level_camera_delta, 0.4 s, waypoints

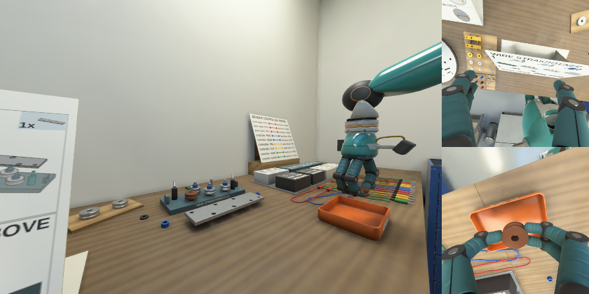R 336 127 356, 0 100 0, -92 0 -39, 31, tips 0 -27 130, 12 21 131, -12 22 131. L -464 -176 7, 0 100 0, 75 0 66, 126, tips 0 75 145, 12 -74 147, -12 -74 147. Base. Head -41 2. Camera 201, 0 4 100, 100 0 0

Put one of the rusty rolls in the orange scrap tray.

R510531494500497500486t500508497i500493497m500492497 L500500501 B500500500 E501500
